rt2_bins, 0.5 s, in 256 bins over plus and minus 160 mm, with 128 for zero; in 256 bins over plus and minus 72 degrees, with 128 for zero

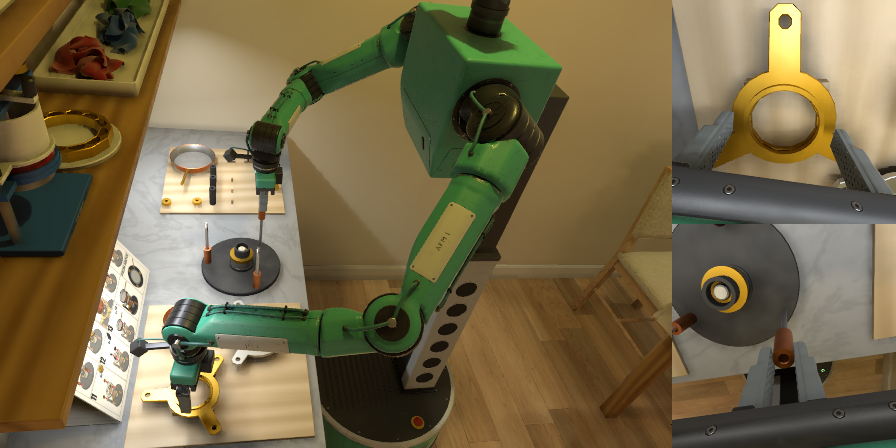R 480 -71 170, 0 0 -100, 0 -100 0, 19. L 640 397 61, 0 0 -100, -18 -98 0, 92. Base. Camera 562 965 1015, -21 -73 -65, -98 15 14

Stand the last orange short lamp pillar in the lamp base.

0 128 128 99 128 128 128 221 128 128 128 128 128 128 41 128 128 128
